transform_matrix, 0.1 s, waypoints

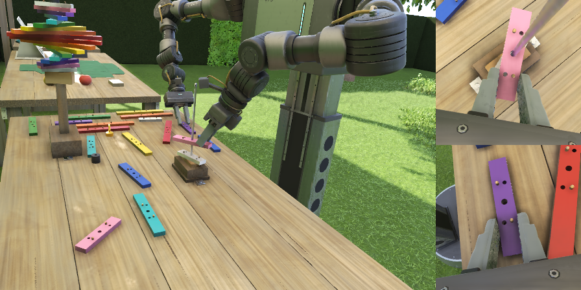R 267 -303 19, 17 65 -74, 97 -26 0, 23. L 477 78 108, 22 -45 -87, -90 -44 0, 23. Base. Camera 1033 739 427, -63 -69 -36, -76 65 9
right matrix: 0.190 0.966 0.174 0.267 0.719 -0.258 0.646 -0.303 0.669 0.002 -0.744 0.019; gripper: 0.023
left matrix: 0.381 -0.898 0.220 0.477 -0.778 -0.440 -0.448 0.078 0.499 -0.001 -0.867 0.108; gripper: 0.023
base: 0.000 0.000 0.000

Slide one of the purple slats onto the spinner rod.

right matrix: 0.185 0.968 0.168 0.267 0.723 -0.249 0.645 -0.303 0.666 0.002 -0.746 0.019; gripper: 0.000
left matrix: 0.379 -0.898 0.226 0.476 -0.776 -0.441 -0.450 0.079 0.504 -0.005 -0.864 0.076; gripper: 0.000
